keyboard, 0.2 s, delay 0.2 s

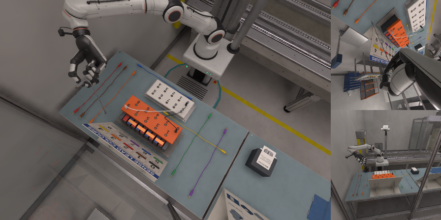R -310 688 359, -20 3 -98, 61 78 -10, 0, tips 26 51 155, 26 78 157, 10 64 89, -15 61 80, -32 59 73. Base. Camera 1113, 5 94 35, 100 -5 0

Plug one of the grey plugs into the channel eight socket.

> d22 r49 s11 k2 q1 j3 thumb 0 -1 0 index 0 1 0 ring 0 1 -1
